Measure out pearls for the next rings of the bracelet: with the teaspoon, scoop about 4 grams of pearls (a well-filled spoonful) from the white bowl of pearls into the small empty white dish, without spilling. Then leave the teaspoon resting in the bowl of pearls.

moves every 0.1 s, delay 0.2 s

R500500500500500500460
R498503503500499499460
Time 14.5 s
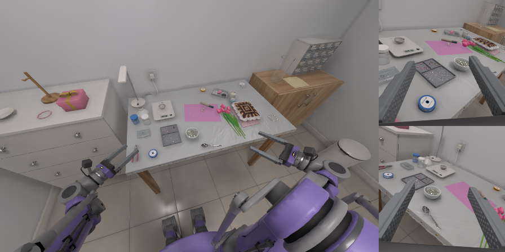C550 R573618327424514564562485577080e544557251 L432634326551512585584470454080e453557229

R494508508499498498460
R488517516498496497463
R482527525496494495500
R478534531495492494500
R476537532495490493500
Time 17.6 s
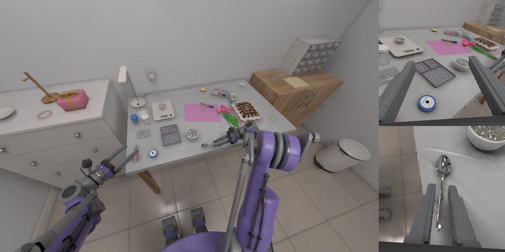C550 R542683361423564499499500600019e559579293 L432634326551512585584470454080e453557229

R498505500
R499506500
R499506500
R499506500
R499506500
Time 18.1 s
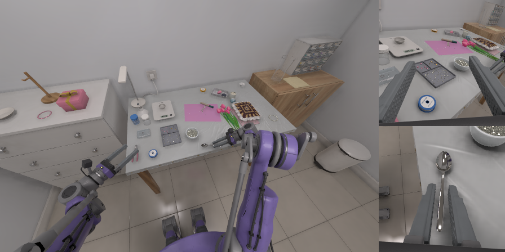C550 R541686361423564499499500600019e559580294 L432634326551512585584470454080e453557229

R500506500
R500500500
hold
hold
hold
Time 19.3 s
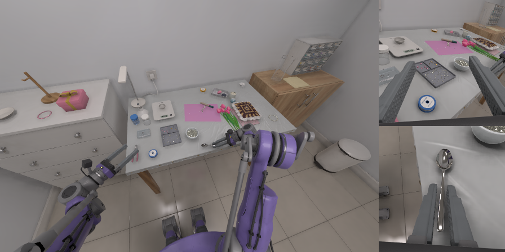C550 R541687361423564499499500600015e559581295 L432634326551512585584470454080e453557229

R500500500500500500497
hold
R500500500500500500497
hold
hold
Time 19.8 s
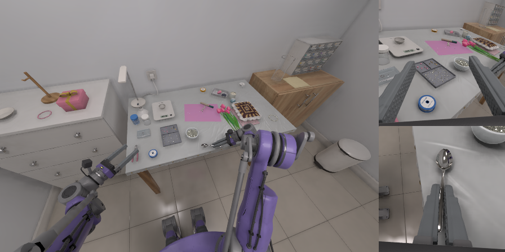C550 R541687361423564499499500600007e559581295 L432634326551512585584470454080e453557229

R500499500500500500505
R500495500
R499489501
R498480502500501500500
R495472502500503499500
R491468503500508497500
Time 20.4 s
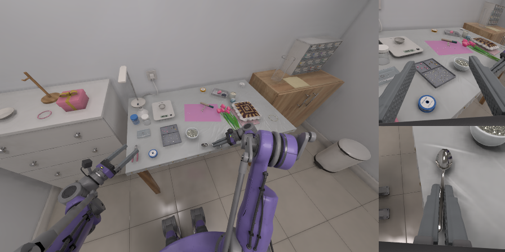C550 R541684361423564499499500600006e558578292 L432634326551512585584470454080e453557229

R488469504499513495500
R486475504499516494500
R487481504499517493500
R487487504499517493500
R486490504498517493500
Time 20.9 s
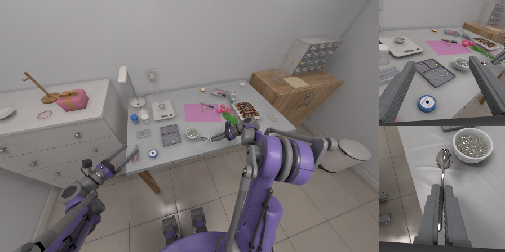C550 R535669363430570513519501598006e550566276 L432634327551512585584470454080e453557229

R486492504498516494500
R486493504498516494500
R486496505497517494500
R485498505496517493500
R485499505496516494500
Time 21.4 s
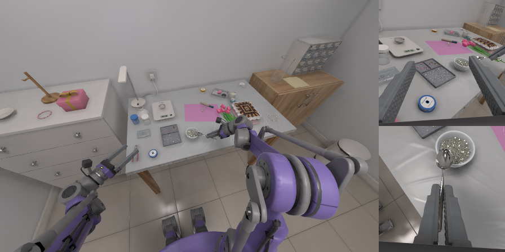C550 R528664365446579529548501588006e543560263 L432634326551512585584470454080e453557229

R485500505496516494500
R486502505496515495500
R487503505497512496500
R490504505498508498500
R493505504499505499500
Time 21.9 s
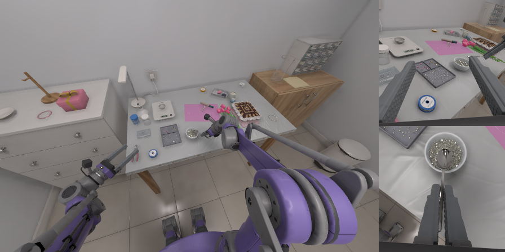C550 R520665368464586536571500571006e541558258 L432634327551512585584470454080e453557229

hold
hold
R500500500499500500500
R500499499497500498500
R500499499494500495500
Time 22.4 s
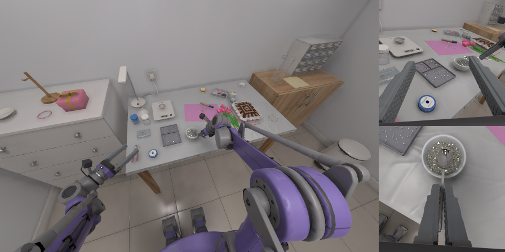C550 R518666369468587536575500566006e541559259 L432634326551512585584470454080e453557229

R501499499491500492500
R501498500488500490500
R500500501487500489500
R499503502487500488500
R498508503489500490500
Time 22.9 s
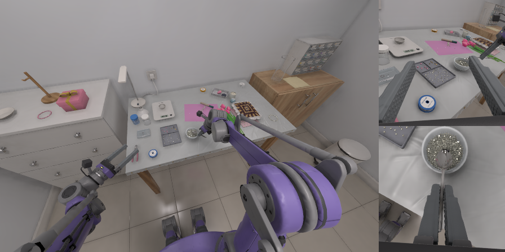C550 R518665369479595522575501566006e539560264 L432634327551512585584470454080e453557229

R498513503491500493500
R496516504497499498500
R495516505502500502500
R494514506507500506500
R494512508511500509500
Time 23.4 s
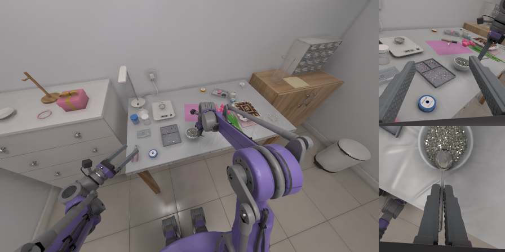C550 R516672371490599510575501566006e537565273 L432634326551512585584470454080e453557229

R494510507513500511500
R496508504513500512500
R498506502513500512500
R499503501513500512500
R499502501513500511500
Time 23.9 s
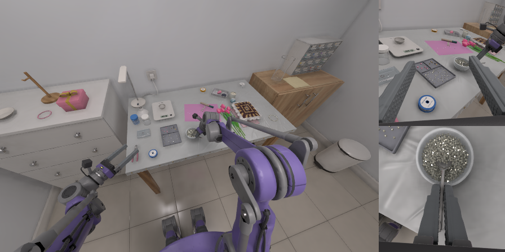C550 R514677374474592528575501566006e539563271 L432634326551512585584470454080e453557229

R501502500513500511500
R501501499513500511500
R501499499513500512500
R501497499513500512500
R501496499513500511500
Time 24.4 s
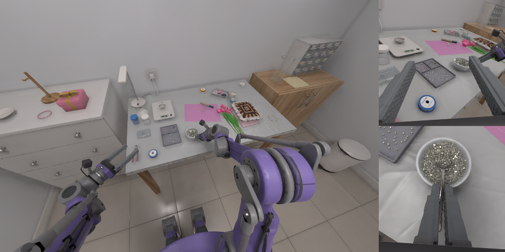C550 R514678374456575549575500566006e541563271 L432634326551512585584470454080e453557229

R501496499513500511500
R500496499513500511500
R501496499512500510500
R501497499510500509500
R501498500507500507500
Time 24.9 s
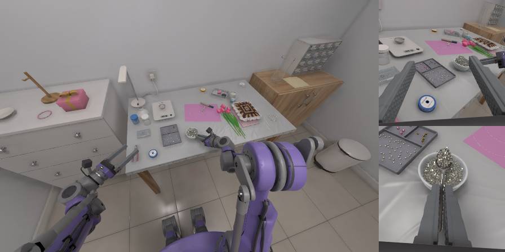C550 R514676373442549566575500566006e543567279 L432634326551512585584470454080e453557229

R500499500504500504500
hold
hold
hold
hold
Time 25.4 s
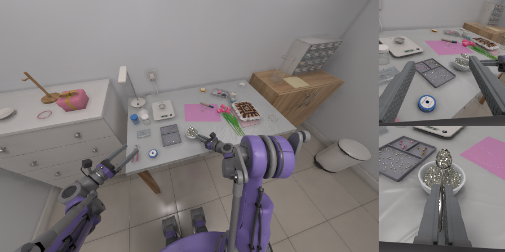C550 R514675373439540569575500566006e544570284 L432634326551512585584470454080e453557229

hold
R499497502
R497494504
R492493508
R488492513
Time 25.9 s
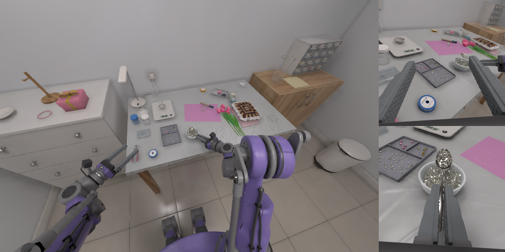C550 R514674373439540569575500566006e544569282 L432634326551512585584470454080e453557229

R483491519
R478492524500499500500
R474493529
R472494532
R471496533500500499500
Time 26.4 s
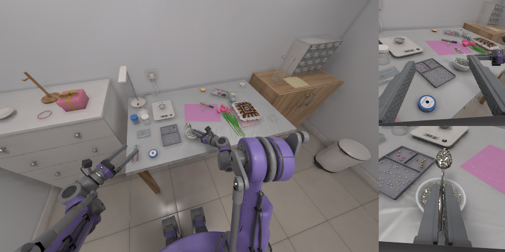C550 R505670383439540568574500567006e541569282 L432634327551512585584470454080e453557229

R471497533
R471498532500499500500
R471499532500499500500
R470500533
R470500533500500500500
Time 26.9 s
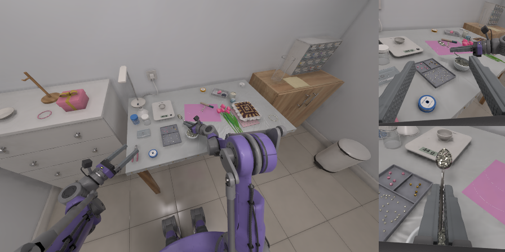C550 R488668402438541567573500568006e536575289 L432634326551512585584470454080e453557229

R471500532
R471501532500499500500
R471502532499499499500
R471503532
R471504532
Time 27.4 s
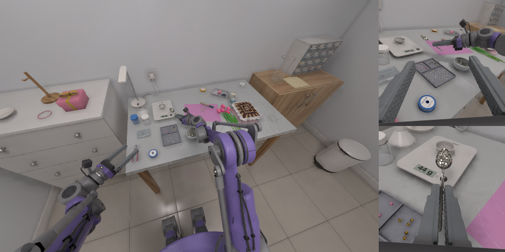C550 R474669418438542566573500569006e530584298 L432634326551512585584470454080e453557229

R471504532
R473505530500499500500
R476506527
R481507522
R485507517
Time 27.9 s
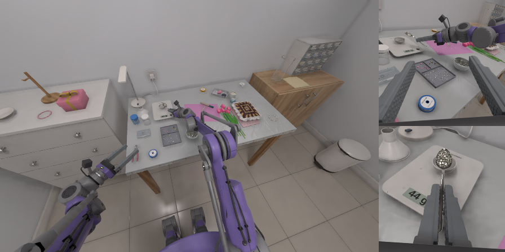C550 R458672436437544565572500570006e524599307 L432634326551512585584470454080e453557229

R490505511
R494504506
hold
hold
R500500500
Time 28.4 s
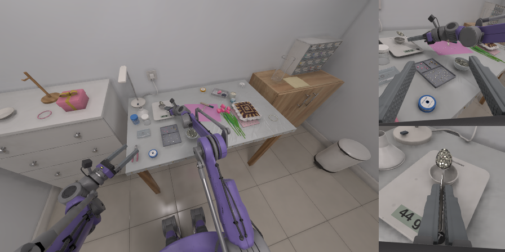C550 R453674441437543565572500570006e521607310 L432634326551512585584470454080e453557229

hold
R500500500500500499500
R501500500500501496500
R502501501500501493500
R502502501501502488500
R503502501501502485500
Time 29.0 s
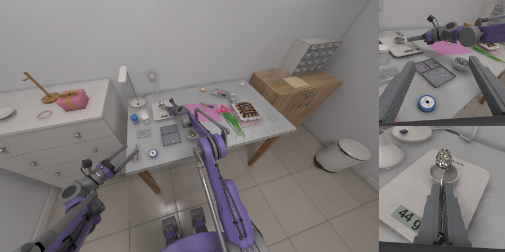C550 R453674441440546565572497569006e521607310 L432634326551512585584470454080e453557229

R502500501502502483500
R503500501502501483500
R502499501503501483500
R502498501503501483500
R501498500503500483500
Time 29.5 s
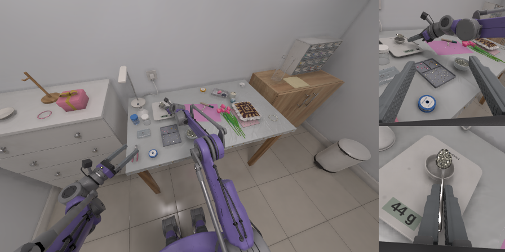C550 R455675442456559568570475567006e517605308 L432634327551512585584470454080e453557229

R501498500503499484500
R500498501504499484500
R501497501505499484500
R500497500505498483500
R500497501504497483500
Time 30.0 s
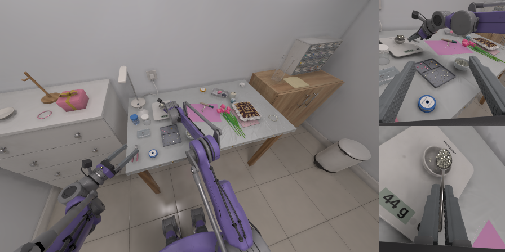C550 R455674443474565572558451565006e513606306 L432634326551512585584470454080e453557229

R500497501504497484500
R499497501504497484500
R499496501504497484500
R499496501503496484500
R499496500503495484500
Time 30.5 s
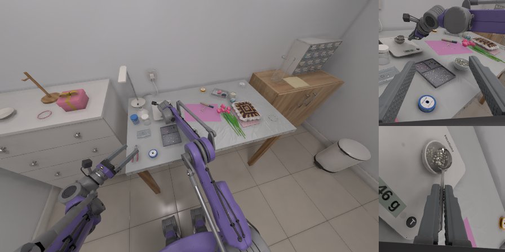C550 R455672443490565576537432563006e509609306 L432634326551512585584470454080e453557229

R499496501503495484500
R499496501503495485500
R498496501502494485500
R498496501502494485500
R498496501502494486500
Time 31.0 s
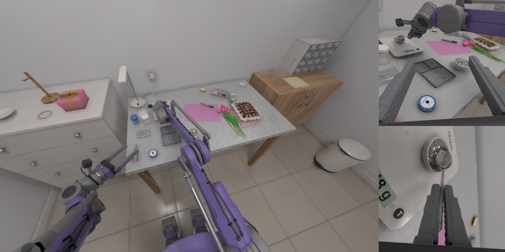C550 R454670443501562579509422561006e505613306 L432634326551512585584470454080e453557229

R499497501502495489500
R500498501501497493500
hold
hold
R499500500
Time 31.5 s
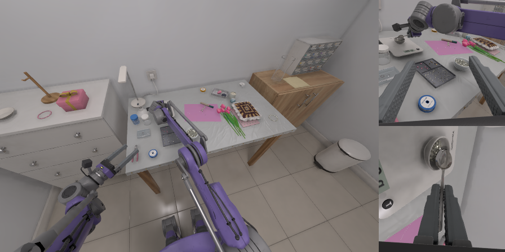C550 R454668444506559580489420559006e504616306 L432634326551512585584470454080e453557229

hold
hold
hold
hold
R502493497
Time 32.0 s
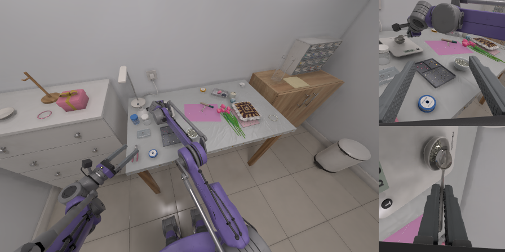C550 R453668444506559580489420559006e503616306 L432634326551512585584470454080e453557229

R506486493499500501500
R514479484497503504500
R523476475494506508500
R527480469492509511500
R529486468490510512500
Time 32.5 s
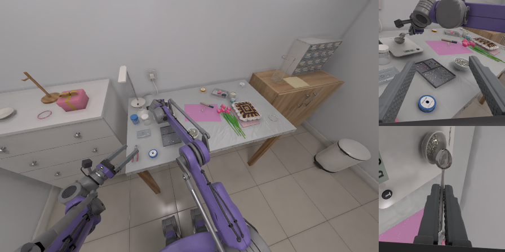C550 R457662439506562579494422562006e508601301 L432634326551512585584470454080e453557229

R528491468490510512500
R527494468490510512500
R527496469490510512500
R527497470490510512500
R527498470490509513500
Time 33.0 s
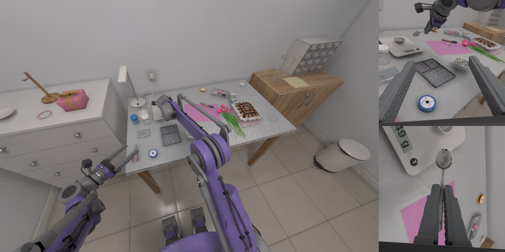C550 R472656422504575566522435573006e519581291 L432634326551512585584470454080e453557229

R527500469490509513500
R527501468490509513500
R527501469490509513500
R528502469490509513500
R528504468490509512500
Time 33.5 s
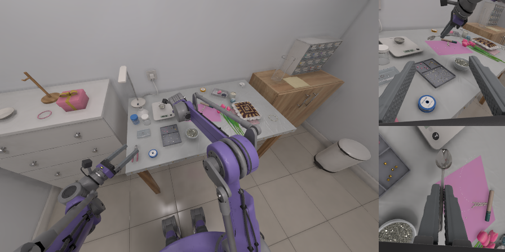C550 R488655404493586551550459576006e529570280 L432634326551512585584470454080e453557229

R529505467490509512500
R530506466490509513500
R530508465490508513500
R530509465491508512500
R527511469493506509500
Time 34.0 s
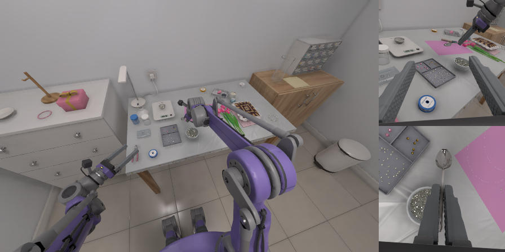C550 R502658388481590538567484572006e537563269 L432634326551512585584470454080e453557229

R523512473494504507500
R519513479496503504500
R514515484
R507518492
R502519499
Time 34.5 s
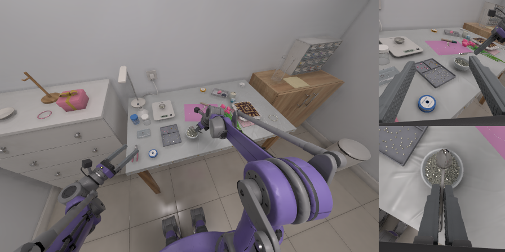C550 R514664373471591531575501567006e540560263 L432634326551512585584470454080e452557229

R499518502500500500500
R498516503501500501500
R497515503503500503500
R497513503504500504500
R498509503504500503500
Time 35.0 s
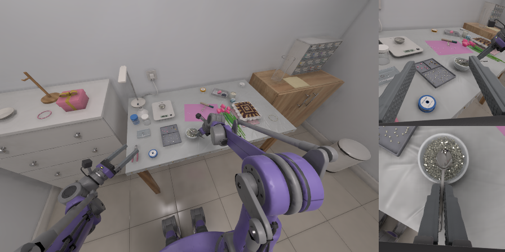C550 R515673373471590532575501566006e540562268 L432634326551512585584470454080e453557229

R498506502503500502500
R499503501
hold
hold
hold
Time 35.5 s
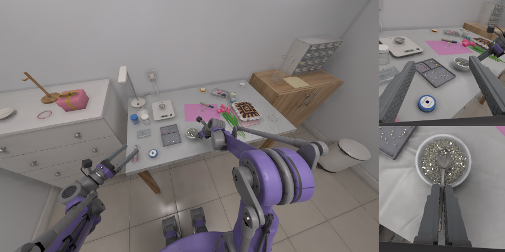C550 R514677374467587537575500566006e540563270 L432634326551512585584470454080e453557229

hold
hold
hold
hold
hold
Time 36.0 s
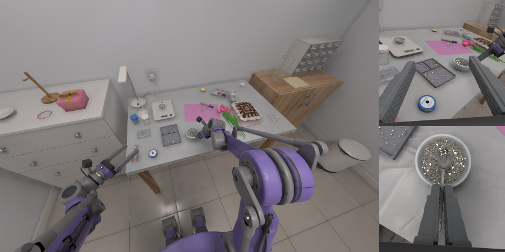C550 R514677374467587537575500567006e540563270 L432634326551512585584470454080e453557229

hold
hold
hold
hold
hold
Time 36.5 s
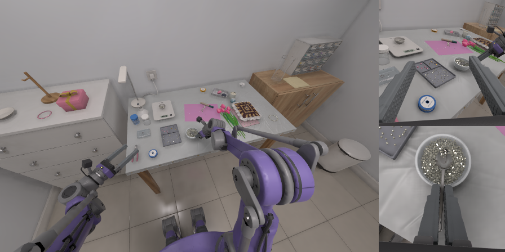C550 R514677374467587537575500567006e540563270 L432634326551512585584470454080e453557229

hold
hold
hold
hold
hold
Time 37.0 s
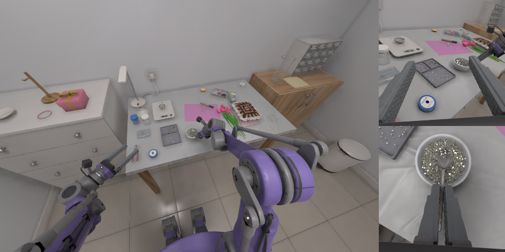C550 R514677374467587537575500567006e540563270 L432634326551512585584470454080e453557229

hold
hold
hold
hold
hold
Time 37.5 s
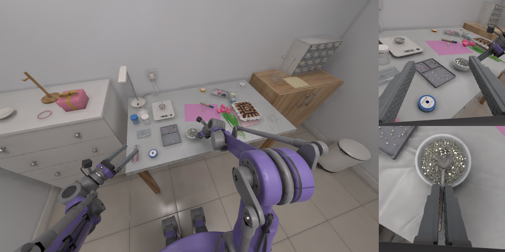C550 R514677374467587537575500567006e540563270 L432634326551512585584470454080e453557229

hold
hold
hold
hold
hold
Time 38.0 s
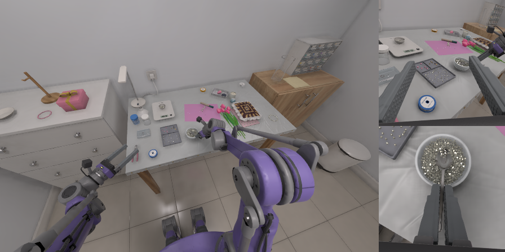C550 R514677374467587537575500567006e540563270 L432634326551512585584470454080e453557229

hold
hold
hold
hold
hold
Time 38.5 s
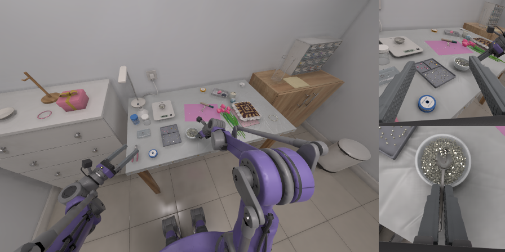C550 R514677374467587537575500567006e540563270 L432634326551512585584470454080e453557229

hold
hold
hold
hold
hold
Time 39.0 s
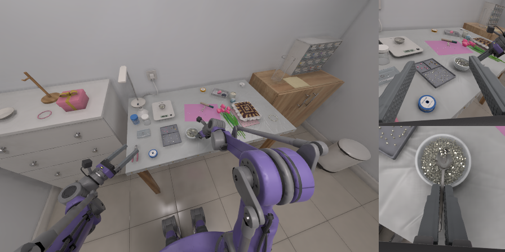C550 R514677374467587537575500567006e540563270 L432634326551512585584470454080e453557229

hold
R500500500500500500534
hold
hold
hold
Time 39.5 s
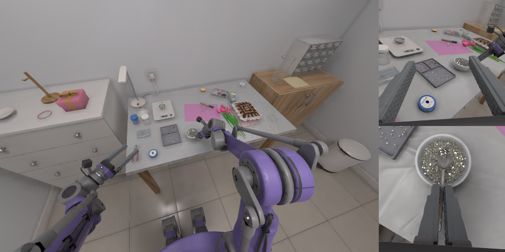C550 R514677374467587537575500567008e540563270 L432634326551512585584470454080e453557229

hold
hold
R501497499501500501500
R502492497
R506483493503500503500
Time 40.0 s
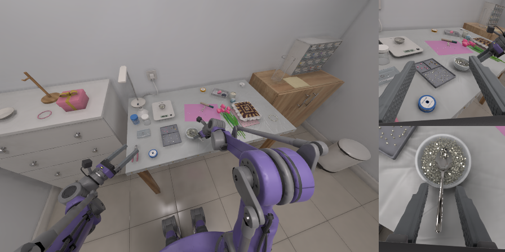C550 R514677374467587537575500567040e540563270 L432634326551512585584470454080e453557229

R511473488505500504500
R515467483506500505500
R517464481506501505500
R518465480506501505500
R518467480506500505500
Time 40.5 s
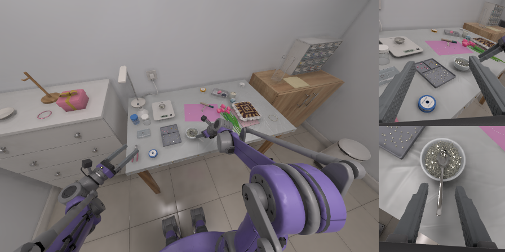C550 R520662367461581544575500566040e541557254 L432634327551512585584470454080e452557229

R515473483505500505500
R510482488503500503500
R506490493502500501500
hold
hold
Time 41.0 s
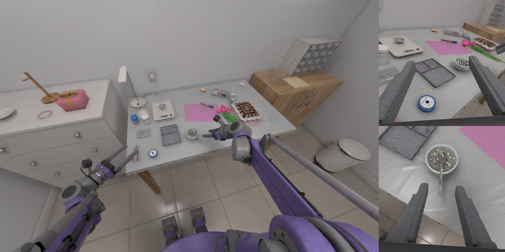C550 R527650359456575550575500566040e540555239 L432634327551512585584470454080e453557229

hold
hold
hold
hold
hold
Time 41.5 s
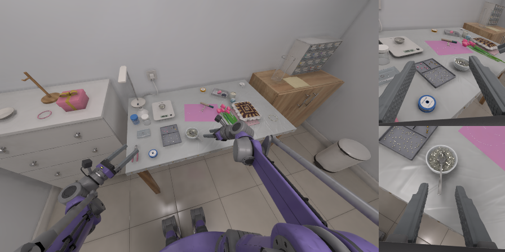C550 R527650359456574550575500566040e540555238 L432634326551512585584470454080e453557229

hold
hold
hold
hold
hold
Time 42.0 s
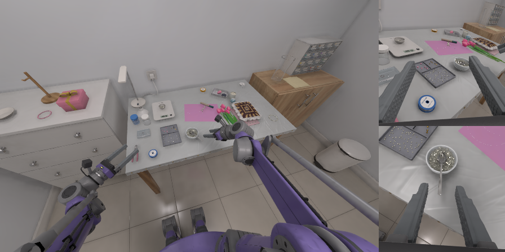C550 R527650359456574550575500566040e540555238 L432634326551512585584470454080e453557229

hold
hold
hold
hold
